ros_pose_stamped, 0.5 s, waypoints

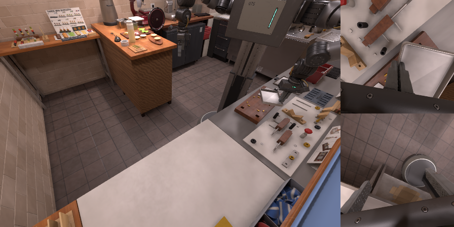R 431 -351 1186, 0 0 -100, -91 -42 0, 110. L 340 331 1040, 0 0 -100, 36 -93 0, 2. Base. Camera 1270 210 1580, -56 -43 -71, -62 79 0
right_pose: {position: {x: 0.4312, y: -0.3507, z: 1.1860}, orientation: {x: -0.842, y: 0.540, z: 0.000, w: 0.000}}
right_gripper: {position: 0.1100}
left_pose: {position: {x: 0.3404, y: 0.3306, z: 1.0398}, orientation: {x: -0.983, y: -0.181, z: 0.001, w: 0.001}}
left_gripper: {position: 0.0022}
base: {forward: 0.0000, left: 0.0000, turn_left: 0.000}

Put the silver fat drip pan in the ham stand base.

right_pose: {position: {x: 0.4308, y: -0.3507, z: 1.1860}, orientation: {x: -0.842, y: 0.539, z: -0.003, w: 0.000}}
left_pose: {position: {x: 0.2880, y: 0.2872, z: 0.9482}, orientation: {x: -0.996, y: 0.085, z: 0.000, w: -0.002}}
left_gripper: {position: 0.0000}
base: {forward: 0.0000, left: 0.0000, turn_left: 0.001}
